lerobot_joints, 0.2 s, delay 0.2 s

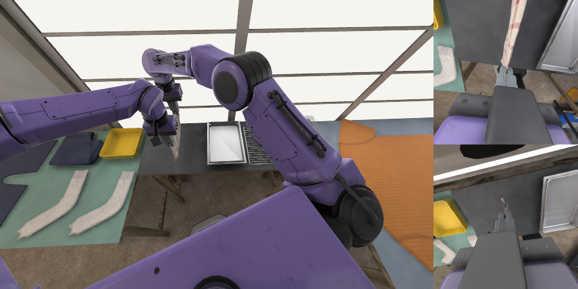R joints 121 -13 19 50 13 -85 71, 622 -51 152, -1 -3 -100, -38 -93 3, 3. L joints 118 18 65 97 93 85 -158, 466 12 154, -1 -3 -100, -38 -93 3, 3. Torso joints 712. Camera 114 -28 614, 49 -22 -84, -40 -92 0
{"right_j1.pos": 120.5, "right_j2.pos": -13.0, "right_j3.pos": 18.7, "right_j4.pos": 49.9, "right_j5.pos": 13.0, "right_j6.pos": -85.4, "right_j7.pos": 71.4, "right_grip.pos": 3, "left_j1.pos": 118.0, "left_j2.pos": 17.8, "left_j3.pos": 64.8, "left_j4.pos": 96.5, "left_j5.pos": 92.6, "left_j6.pos": 85.0, "left_j7.pos": -158.3, "left_grip.pos": 3, "t1.pos": 711.5}

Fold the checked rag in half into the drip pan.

{"right_j1.pos": 124.8, "right_j2.pos": -10.4, "right_j3.pos": 17.9, "right_j4.pos": 55.6, "right_j5.pos": 12.5, "right_j6.pos": -86.1, "right_j7.pos": 70.2, "right_grip.pos": 4, "left_j1.pos": 117.5, "left_j2.pos": 15.0, "left_j3.pos": 67.7, "left_j4.pos": 94.4, "left_j5.pos": 94.5, "left_j6.pos": 85.6, "left_j7.pos": -157.1, "left_grip.pos": 4, "t1.pos": 711.5}
